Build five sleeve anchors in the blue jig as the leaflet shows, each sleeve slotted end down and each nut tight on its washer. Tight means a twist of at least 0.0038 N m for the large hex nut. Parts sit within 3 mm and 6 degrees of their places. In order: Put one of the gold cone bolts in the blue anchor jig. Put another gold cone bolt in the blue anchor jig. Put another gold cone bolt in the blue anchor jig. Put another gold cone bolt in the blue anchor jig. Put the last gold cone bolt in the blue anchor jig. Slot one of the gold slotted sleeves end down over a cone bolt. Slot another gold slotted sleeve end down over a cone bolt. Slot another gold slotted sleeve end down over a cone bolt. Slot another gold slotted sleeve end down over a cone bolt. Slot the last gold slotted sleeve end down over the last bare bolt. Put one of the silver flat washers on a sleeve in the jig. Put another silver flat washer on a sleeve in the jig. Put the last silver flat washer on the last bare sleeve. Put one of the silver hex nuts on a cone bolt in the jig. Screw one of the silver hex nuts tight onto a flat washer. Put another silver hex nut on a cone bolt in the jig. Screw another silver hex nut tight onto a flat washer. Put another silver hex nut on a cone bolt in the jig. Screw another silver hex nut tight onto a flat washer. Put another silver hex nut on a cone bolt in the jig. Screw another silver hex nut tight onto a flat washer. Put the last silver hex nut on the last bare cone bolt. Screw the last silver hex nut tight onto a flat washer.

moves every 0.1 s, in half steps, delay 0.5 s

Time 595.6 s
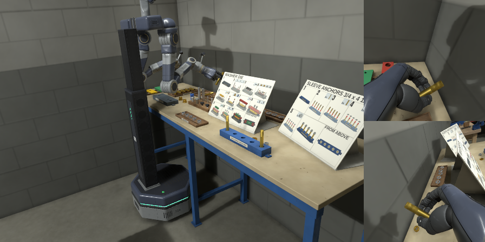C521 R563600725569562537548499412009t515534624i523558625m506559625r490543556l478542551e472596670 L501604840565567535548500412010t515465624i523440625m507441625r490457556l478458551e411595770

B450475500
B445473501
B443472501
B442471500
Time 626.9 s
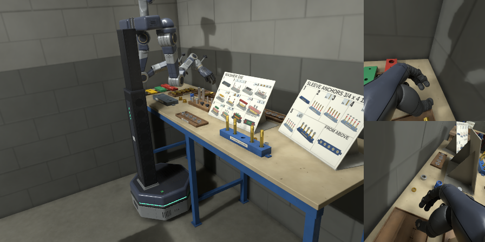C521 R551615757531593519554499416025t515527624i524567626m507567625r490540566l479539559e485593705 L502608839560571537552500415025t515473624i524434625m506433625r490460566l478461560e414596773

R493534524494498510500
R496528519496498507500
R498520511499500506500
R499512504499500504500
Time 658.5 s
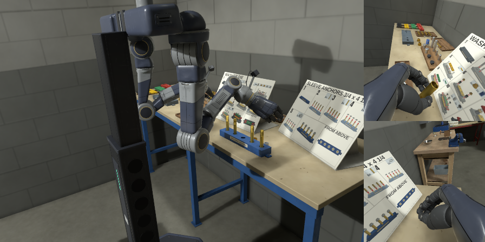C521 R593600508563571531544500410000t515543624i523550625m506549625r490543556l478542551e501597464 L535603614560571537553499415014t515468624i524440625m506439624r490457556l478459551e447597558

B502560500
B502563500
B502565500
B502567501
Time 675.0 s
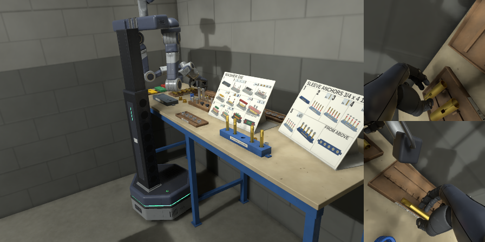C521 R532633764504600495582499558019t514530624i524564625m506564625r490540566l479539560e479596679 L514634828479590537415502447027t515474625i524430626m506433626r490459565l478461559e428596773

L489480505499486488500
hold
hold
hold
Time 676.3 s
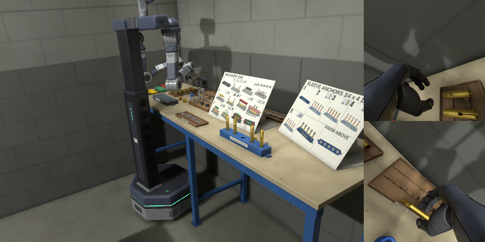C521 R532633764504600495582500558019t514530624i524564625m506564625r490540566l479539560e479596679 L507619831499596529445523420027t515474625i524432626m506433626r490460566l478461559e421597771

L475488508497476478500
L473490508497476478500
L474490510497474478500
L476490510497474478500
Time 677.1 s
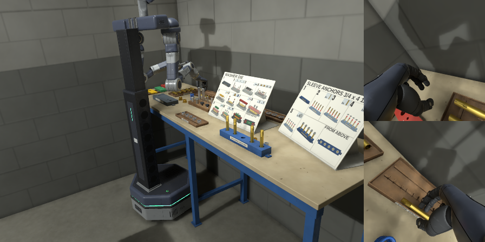C521 R532633764504600495582499558019t514530624i524564625m506564625r490540566l479539560e479596679 L497614836521594528489531405027t515474625i524432626m506433626r490460566l478461559e413597769

L475490508497474478500
L475490508497476478500
L475490508497476478500
L475490508497476478500
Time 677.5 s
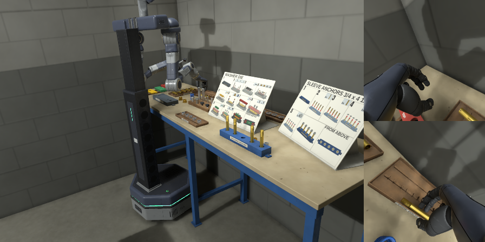C521 R532633764504600495582500558019t514530624i524564625m506564625r490540566l479539560e479596679 L492612839532590531513528405027t515474625i524432626m506433626r490460566l478461559e410597768

L477490507497476478500
L477490507497474478500
L477490505497474478500
L477490505497476480500
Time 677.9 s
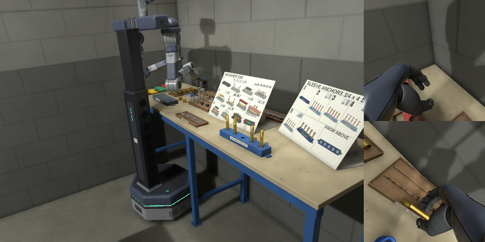C521 R532633764504600495582500558019t514530624i524564625m506564625r490540566l479539560e479596679 L487610841541584536535522409027t515474625i524432626m506433626r490460566l478461559e407597767

L479490507498480482500
L483492506498482484500
L488494503499486488500
L492496502500492492500
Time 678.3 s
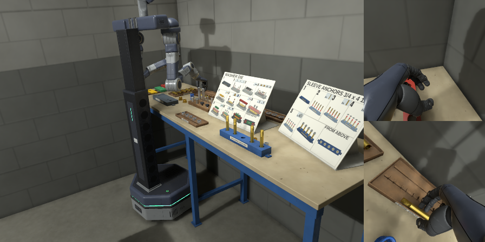C521 R532633764504600495582499558019t514530624i524564625m506564625r490540566l479539560e479596679 L482608843547578542555511417027t515474625i524432626m506433626r490460566l478461559e406597767

hold
L498498499
hold
hold
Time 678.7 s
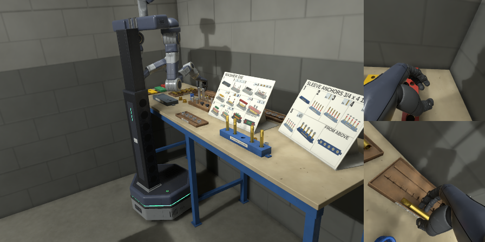C521 R532633764504600495582499558019t514530624i524564625m506564625r490540566l479539560e479596679 L479606845550572548568502427027t515474625i524432626m506433626r490460566l478461559e406597767

R498502499
R498506500t501502500i500499500m500499500
R500510500500498500500t501501500
R500512502t500501500
R502516501t500505499i500497499m500497499l500500499
R500516502t500501500i500499500m500499500l500500499
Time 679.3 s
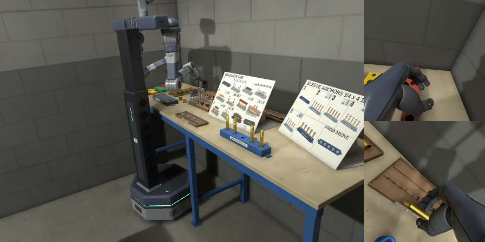C521 R532633764504600495582499558019t514530624i524564625m506564625r490540566l479539560e479596679 L478605845551571549569500428027t515474625i524432626m506433626r490460566l478461559e406597767

R500514502500500500500t500504499i500498499m500498499
R500512502t501508498i499496499m500496499r500500497l500500498
R500510500t500499500i500500501m500500501r500500501l500500501
R500506498i500501501m500501501r500500501
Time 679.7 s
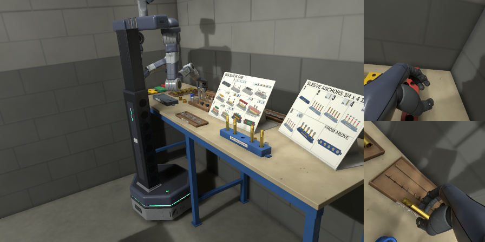C521 R532635764504600495581500559017t515531624i524563625m506563625r490540566l479539560e479596679 L478605845551571549569500428027t515474625i524432626m506433626r490460566l478461559e406597767

R500504498
R502502500
R502502501
R502500501
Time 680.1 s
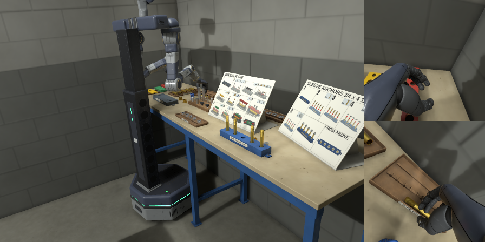C521 R532638765504600494581500559009t515536623i523560624m506560624r490540565l479539559e479596680 L478605845551571549569500428027t515474625i524432626m506433626r490460566l478461559e406597767

R502498501
R505498503
R505500505i501501500
R505500505
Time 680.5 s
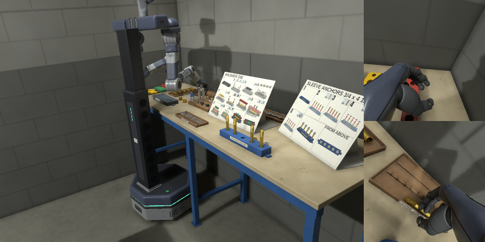C521 R533640765504600494581500559013t515533624i523561625m506561626r490540566l478539560e479596680 L478605845551571549569500428027t515474625i524432626m506433626r490460566l478461559e406597767

R505500503
R504500501i500502501
R502500501i500501500
R503498503500500500500
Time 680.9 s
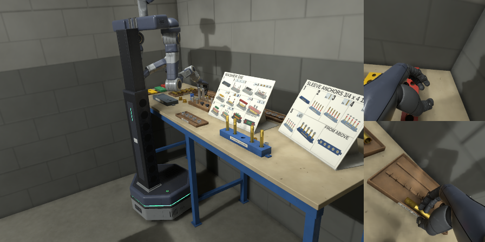C521 R534640766504600494581500559013t515533624i523560625m506561626r490540566l478539560e480597681 L478605845551571549569500428027t515474625i524432626m506433626r490460566l478461559e406597767

R505498503i500499500
R504500501
R502500501
R502498501
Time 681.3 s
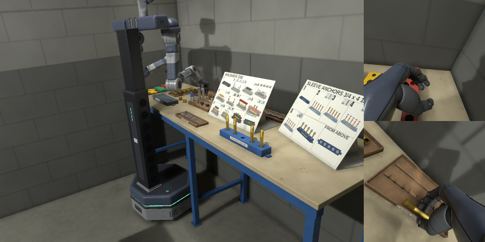C521 R535640767504600494581500559014t515532624i524562626m506561626r490540566l478539560e480597683 L478605845551571549569500428027t515474625i524432626m506433626r490460566l478461559e406597767

R502498500
R500500500
R500500500
R500498500
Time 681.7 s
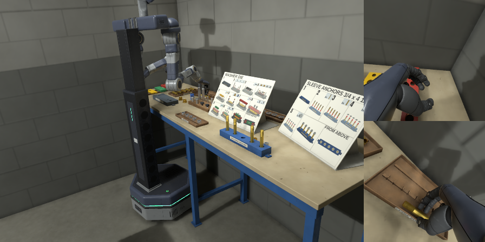C521 R536640768504600494581500559014t515532624i524561626m506561626r490540566l478539560e480597684 L478605845551571549569500428027t515474625i524432626m506433626r490460566l478461559e406597767

R500496500
R502494500
R504494501
R505494503
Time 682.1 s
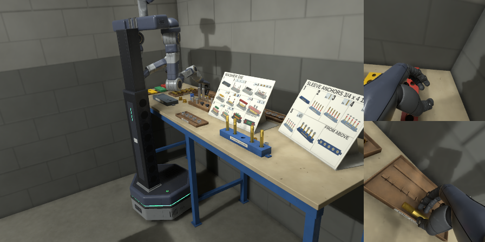C521 R537640768504600494581500559014t515532624i524561626m506561626r490540566l478539560e480597684 L478605845551571549569500428027t515474625i524432626m506433626r490460566l478461559e406597767

R503496503
R502496501
R504498501
hold
hold
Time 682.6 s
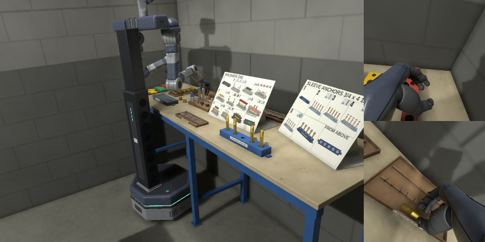C521 R538639769504600494581500559014t515532624i524561626m506561626r490540566l478539560e480597686 L478605845551571549569500428027t515474625i524432626m506433626r490460566l478461559e406597767

hold
hold
hold
R500498500
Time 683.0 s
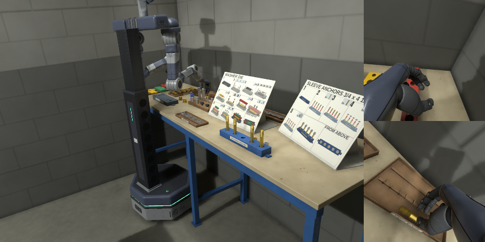C521 R538638769504600494581500559014t515532624i524561626m506561626r490540566l478539560e480597687 L478605845551571549569500428027t515474625i524432626m506433626r490460566l478461559e406597767

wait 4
R498500499
R498504499
R495506497
R495506497
R497508497
R498506499
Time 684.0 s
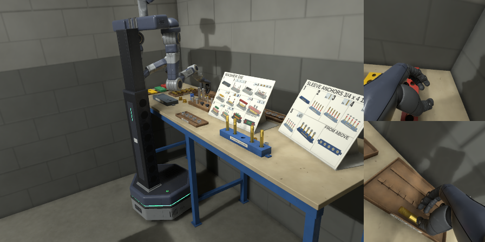C521 R539638770504600494581500559014t515532624i524561626m506561626r490540566l478539560e480597687 L478605845551571549569500428027t515474625i524432626m506433626r490460566l478461559e406597767

R500504500
R500504500
R500502500
R500502500500502500500
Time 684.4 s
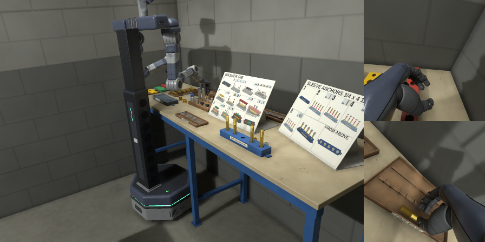C521 R538640769504600494581500559014t515532624i524561626m506561626r490540566l478539560e480597686 L478605845551571549569500428027t515474625i524432626m506433626r490460566l478461559e406597767

R502504500
R500504500t500500501
R500506500
hold
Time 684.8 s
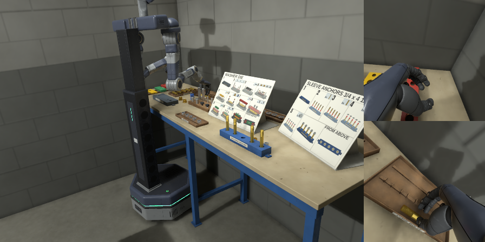C521 R538641770504600494581500559014t515532624i524561626m506561626r490540566l478539560e480597686 L478605845551571549569500428027t515474625i524432626m506433626r490460566l478461559e406597767

R501508498t502502500
R501512498
hold
R501514498
R501516498t503503500
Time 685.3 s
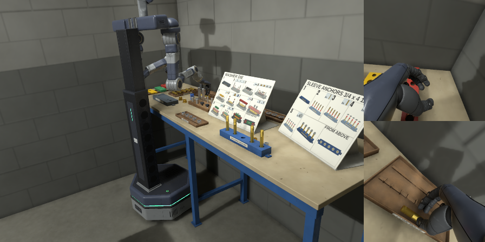C521 R539641770504600494581500558015t514531625i524561626m506561626r490540566l478539560e481597687 L478605845551571549569500428027t515474625i524432626m506433626r490460566l478461559e406597767

R501518498
hold
R501520498t504504499
hold
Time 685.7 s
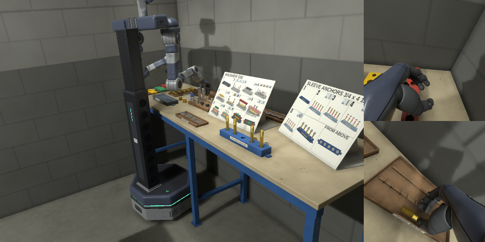C521 R539641770504600494581500558015t514531625i524561626m506561626r490540566l478539560e481597687 L478605845551571549569500428027t515474625i524432626m506433626r490460566l478461559e406597767

Rt505505499
hold
Rt505505500
Rt506506500
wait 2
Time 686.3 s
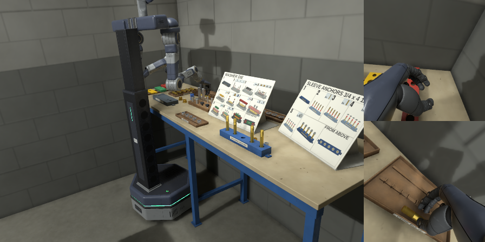C521 R538641770504600494581500558015t513531624i524561626m506561626r490540566l478539560e481597688 L478605845551571549569500428027t515474625i524432626m506433626r490460566l478461559e406597767

hold
R503516497t506507499
R503512497
R504508499t506507499
R502500501
R502494500
R500492500t500502500i499500500
R500494500t499501500
R502496501t497499500
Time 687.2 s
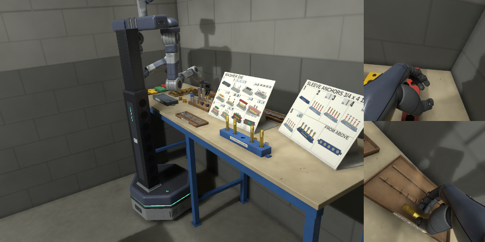C521 R539642770504600494581501558011t518535624i524561626m506561626r490540566l478539560e481597687 L478605845551571549569500428027t515474625i524432626m506433626r490460566l478461559e406597767

R504498501t496496500
R504498501
R504498501t498497500 L498500499
Ri501501500
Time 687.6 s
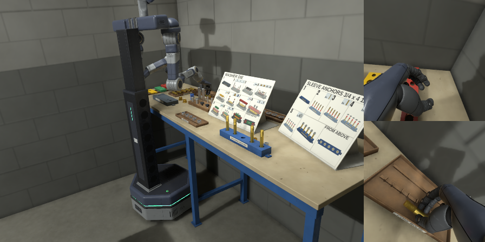C521 R539642770504600494581500558010t520536624i524562626m506561626r490540566l478539560e481597688 L478605846551571549569500428027t515474625i524432626m506433626r490460566l478461559e406597767

R502500500
R502498501
R502498501
R502500501
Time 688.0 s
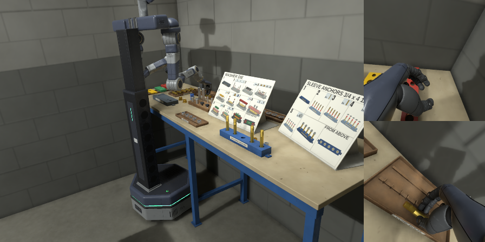C521 R540641771504600494581500558012t516534624i523561626m506561626r490540566l478539560e481597689 L478605846551571549569500428027t515474625i524432626m506433626r490460566l478461559e406597767

hold
R500498500
R500496498
R500494498
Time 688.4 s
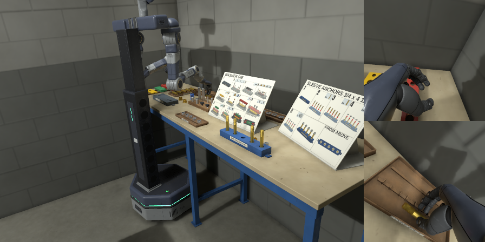C521 R541641772504600494581500558014t515532624i524562626m506561626r490540566l478539560e481597690 L478605845551571549569500428027t515474625i524432626m506433626r490460566l478461559e406597767

R498494499
R496492499
R495492497
R492496494
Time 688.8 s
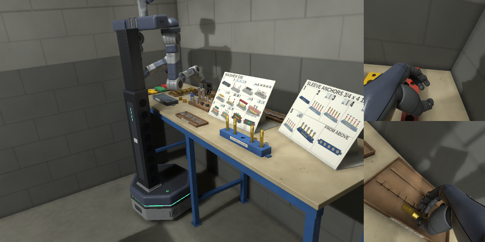C521 R541641772504600494581500558014t515532624i524562626m506561626r490540566l478539560e481597690 L478605845551571549569500428027t515474625i524432626m506433626r490460566l478461559e406597766

R490498492
R490498492
R490498492
R492498494
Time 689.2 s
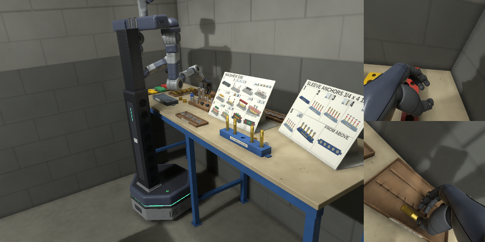C521 R541640772504600494581500558014t515532624i524562626m506561626r490540566l478539560e481597690 L478605845551571549569500428027t515474625i524432626m506433626r490460566l478461559e406597766

R495500495
R495500497
hold
hold
